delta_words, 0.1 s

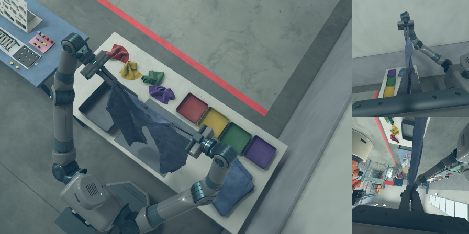R 43 1083 351, -74 37 57, -59 6 -81, 5. L -194 1082 521, 69 53 -50, -59 0 -81, 5. Base. Camera 2976, 5 94 34, 100 -5 0

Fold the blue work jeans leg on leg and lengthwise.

R up 1 tipaway 0 open 2 L up 1 tipaway 0 open 2 B500500500
